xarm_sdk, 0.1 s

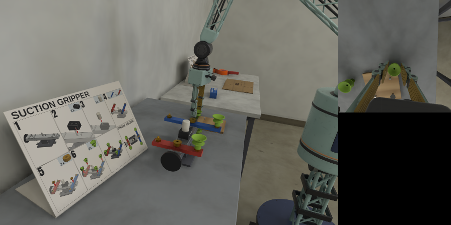R 23 -697 40, 0 0 -100, -96 26 0, 45. Base. Camera 1179 -485 500, -88 -28 -38, -33 94 6
arm.set_servo_cartesian([22.7, -697.3, 40.1, 179.8, 0.1, -105.4])
arm.set_gripper_position(218)
base.move(0.0, 0.0, 0.0)

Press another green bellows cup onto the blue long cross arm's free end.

arm.set_servo_cartesian([22.7, -697.2, 39.7, 179.8, 0.1, -105.4])
arm.set_gripper_position(202)
base.move(0.0, 0.1, 0.0)
